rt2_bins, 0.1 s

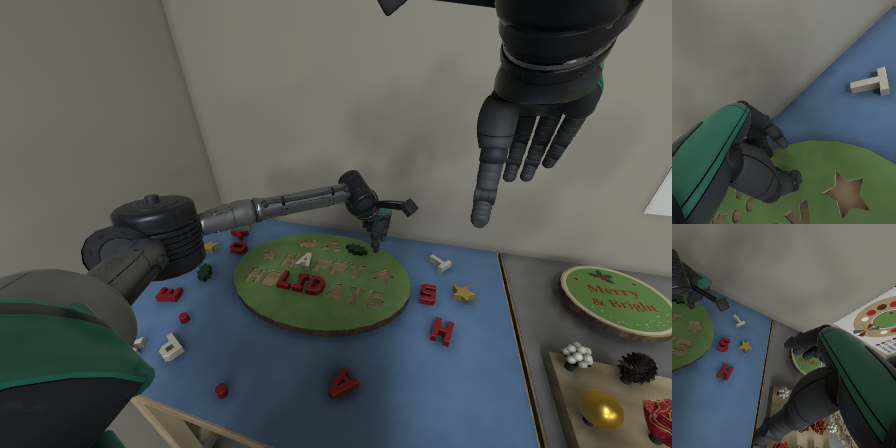R 425 67 381, 0 0 -100, 100 0 0, 96, tips 15 -12 123, 21 106 124, 4 106 125, -13 107 122, -28 104 102. L 652 294 77, 1 0 -100, -99 -10 -1, 18, tips 15 -24 124, 15 -70 125, 6 -44 74, -10 -40 66, -22 -40 59. Base. Head 33 29. Camera 113 50 522, 69 48 -55, 55 -84 -4

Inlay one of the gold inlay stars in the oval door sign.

0 128 128 128 128 128 128 0 128 128 128 128 128 128 128 128 128 128 128 128 128 128 128 128 109 128 129 128 131 210 128 128 128 128 128 128 128 128 128 128 128 128 128 128 128 128 128 128 128 128
